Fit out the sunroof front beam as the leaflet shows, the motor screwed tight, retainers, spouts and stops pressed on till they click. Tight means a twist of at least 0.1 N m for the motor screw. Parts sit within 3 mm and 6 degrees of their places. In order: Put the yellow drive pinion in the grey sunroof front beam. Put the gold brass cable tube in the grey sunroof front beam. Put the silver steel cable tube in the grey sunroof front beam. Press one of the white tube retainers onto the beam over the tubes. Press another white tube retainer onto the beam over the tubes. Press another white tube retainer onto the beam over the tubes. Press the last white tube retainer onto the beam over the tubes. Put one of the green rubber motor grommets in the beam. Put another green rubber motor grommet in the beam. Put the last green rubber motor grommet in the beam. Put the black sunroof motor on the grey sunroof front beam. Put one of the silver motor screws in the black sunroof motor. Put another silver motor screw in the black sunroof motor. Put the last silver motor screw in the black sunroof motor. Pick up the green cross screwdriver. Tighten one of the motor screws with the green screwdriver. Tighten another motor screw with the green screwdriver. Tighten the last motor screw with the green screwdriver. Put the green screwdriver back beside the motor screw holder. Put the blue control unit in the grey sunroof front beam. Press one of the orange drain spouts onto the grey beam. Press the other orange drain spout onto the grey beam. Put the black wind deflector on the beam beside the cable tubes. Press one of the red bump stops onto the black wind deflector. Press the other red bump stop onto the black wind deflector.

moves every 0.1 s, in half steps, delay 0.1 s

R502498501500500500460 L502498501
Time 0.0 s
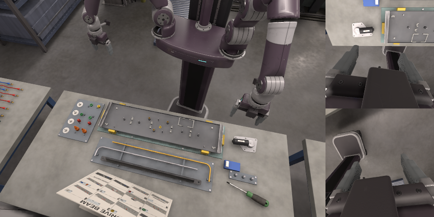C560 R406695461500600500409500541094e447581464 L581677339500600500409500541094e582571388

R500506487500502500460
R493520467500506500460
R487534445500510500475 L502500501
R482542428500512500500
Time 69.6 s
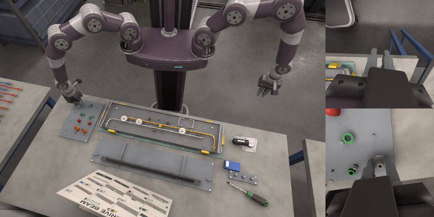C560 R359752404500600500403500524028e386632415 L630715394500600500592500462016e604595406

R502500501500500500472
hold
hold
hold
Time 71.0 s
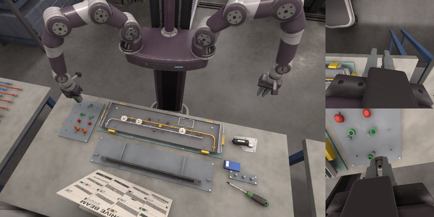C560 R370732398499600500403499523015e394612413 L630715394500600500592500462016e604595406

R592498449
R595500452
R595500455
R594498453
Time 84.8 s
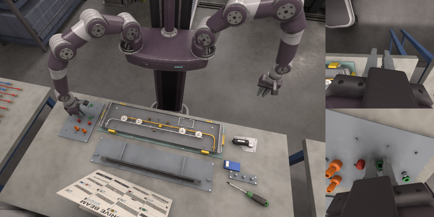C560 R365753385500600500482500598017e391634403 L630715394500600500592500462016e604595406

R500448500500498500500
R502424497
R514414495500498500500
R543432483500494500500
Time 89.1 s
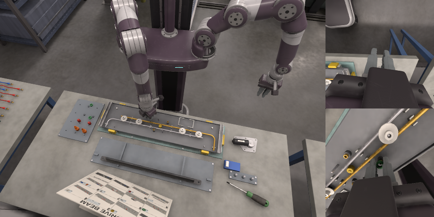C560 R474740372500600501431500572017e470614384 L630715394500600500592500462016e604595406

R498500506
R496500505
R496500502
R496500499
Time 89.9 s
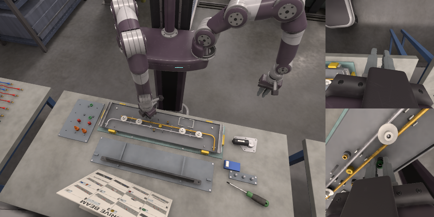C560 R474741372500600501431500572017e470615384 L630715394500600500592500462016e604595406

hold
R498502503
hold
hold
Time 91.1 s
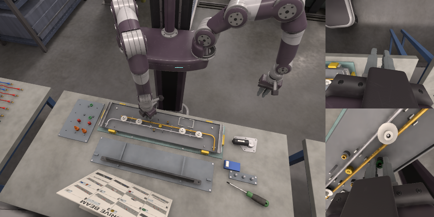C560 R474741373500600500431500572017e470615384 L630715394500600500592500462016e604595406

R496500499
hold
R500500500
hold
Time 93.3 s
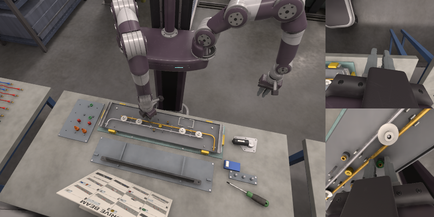C560 R474742372500600500431500572025e470616384 L630715394500600500592500462016e604595406

hold
R495488504500500500507
R487462500
R466452494
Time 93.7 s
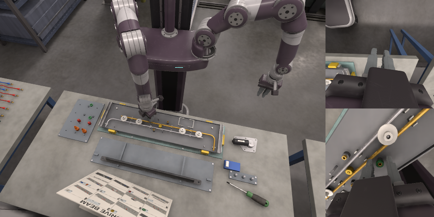C560 R474740372500600501431500572032e470615384 L630715394500600500592500462016e604595406

R434464487500504500500
R409480483500506500500
R397492484500506500500
R394498487500506500500
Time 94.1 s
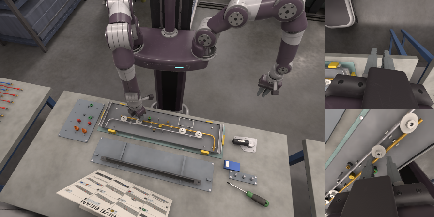C560 R458733369501600500433500574032e459608385 L630715394500600500592500462016e604595406

R395500490499508502500
R395500492500508503500
R394500500500506503500
R394500507500506503500
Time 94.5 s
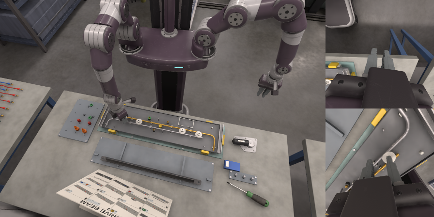C560 R436733366501600500437501578032e441609385 L630715394500600500592500462016e604595406

R392500513499508502500
R394500520500508500500
R395498525502506501500
R397500529500506503500
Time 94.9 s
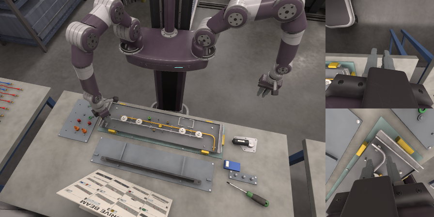C560 R413733369502600500441501581032e425610389 L630715394500600500592500462016e604595406

R399500533500508503500
R401502537500508503500
R404506540500506503500
R418520535500504503500
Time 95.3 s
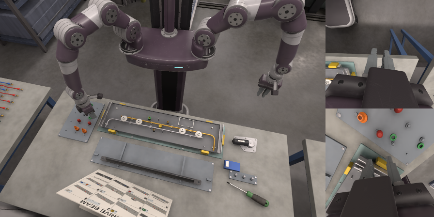C560 R391734376501600500446501584032e411612396 L630715394500600500592500462016e604595406

R446542524502504501500
R472550514
R490542507
R498528503
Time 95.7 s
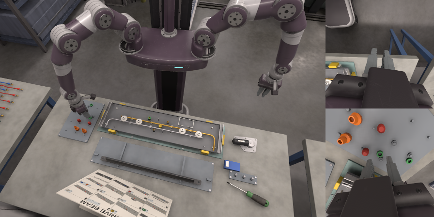C560 R381742380501600500447500585032e402621399 L630715394500600500592500462016e604595406

hold
hold
hold
hold
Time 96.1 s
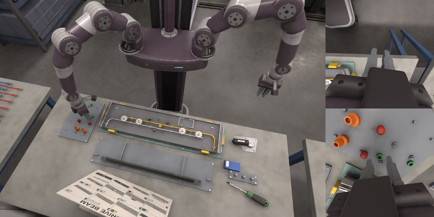C560 R381745380500600500447500585032e401624398 L630715394500600500592500462016e604595406

R500520500
R500538500
R500536500
R500526500
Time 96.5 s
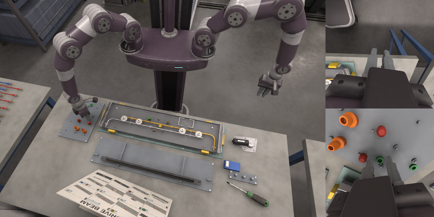C560 R381750380501600501447500585032e401628398 L630715394500600500592500462016e604595406

R500514503
hold
hold
R500498500500500500485
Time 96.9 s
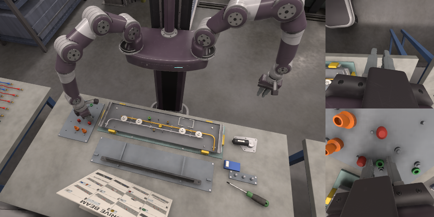C560 R381753380500600500447500585032e400631397 L630715394500600500592500462016e604595406

hold
hold
hold
hold
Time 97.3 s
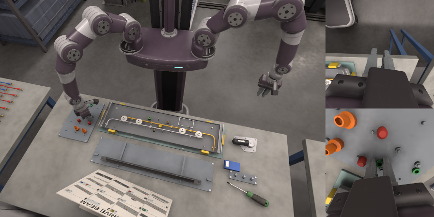C560 R381753380500600501447500585017e400631397 L630715394500600500592500462016e604595406

hold
R499474502
R500446500
R504442501500498500500
R503468502
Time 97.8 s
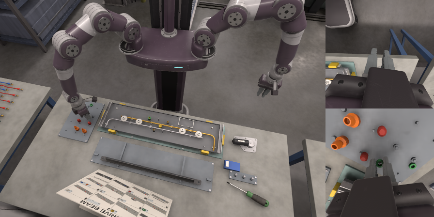C560 R381745379500600500447500585017e401626398 L630715394500600500592500462016e604595406

hold
hold
R506472499
R518446496500498500500
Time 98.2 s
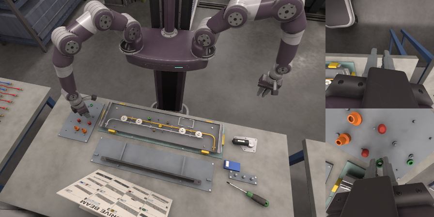C560 R381743380500600501447500585017e402622398 L630715394500600500592500462016e604595406

R550448491500494500500
R582464482500490500500
R598482474500490500500
R604494474500490497500
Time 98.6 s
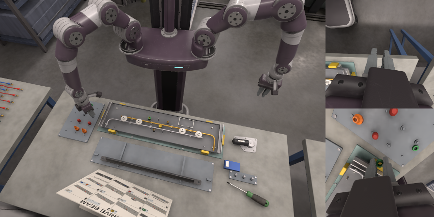C560 R394733376499600500442499582017e410612397 L630715394500600500592500462016e604595406

R604498474500488497500
R604500474498488499500
R604500476500488497500
R605498475500488497500
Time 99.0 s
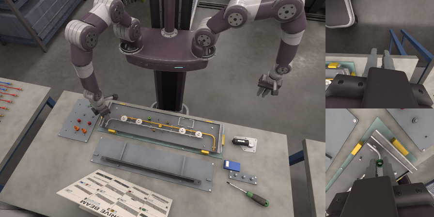C560 R417733371499600500436499577017e424609390 L630715394500600500592500462016e604595406

R605500475498488499500
R602500475498488499500
R602498475500490497500
R604498474500490497500
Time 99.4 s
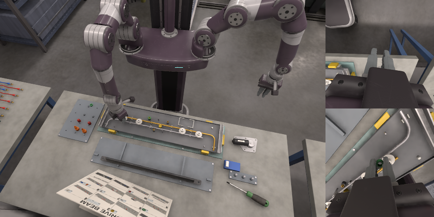C560 R440733365499600500429499571017e441609384 L630715394500600500592500462016e604595406

R605500475500488497500
R605500475500488497500
R602498475500488497500
R597500476498488499500
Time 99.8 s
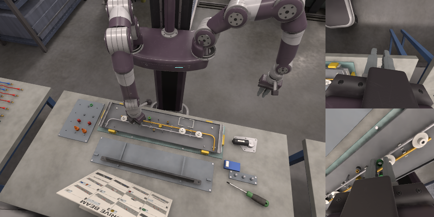C560 R463733359499600501423499564017e458610381 L630715394500600500592500462016e604595406

R584506479498490499500
R569514485500494497500
R542522492500496497500
R517524498
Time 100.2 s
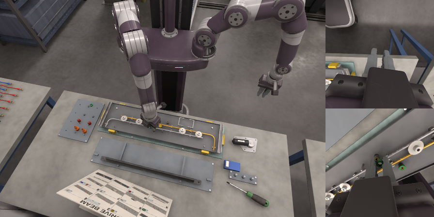C560 R480735355499600500419499559017e472613381 L630715394500600500592500462016e604595406

R503516500
R500504500
hold
hold
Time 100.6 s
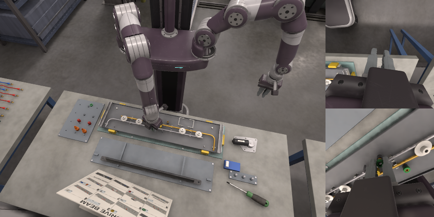C560 R482738354500600500419500559017e473617379 L630715394500600500592500462016e604595406

R499504504
R499508504
R499508502
R500506500
